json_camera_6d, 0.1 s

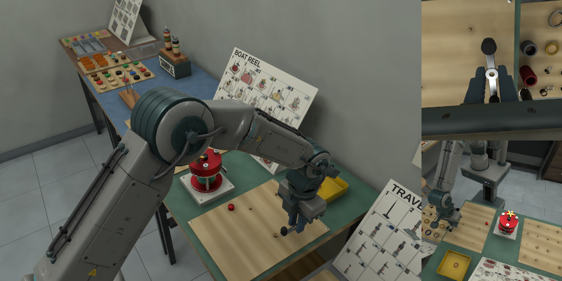R 219 214 826, 5 80 60, 53 49 -69, 17. Camera 731, -5 -79 -61
{"arm": {"position": [0.219, 0.214, 0.826], "rotation": [0.848, -0.351, 0.398, 0.528, 0.493, -0.691], "gripper": 0.017}}

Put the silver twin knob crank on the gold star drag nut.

{"arm": {"position": [0.216, 0.211, 0.826], "rotation": [0.841, -0.357, 0.407, 0.539, 0.489, -0.686], "gripper": 0.000}}
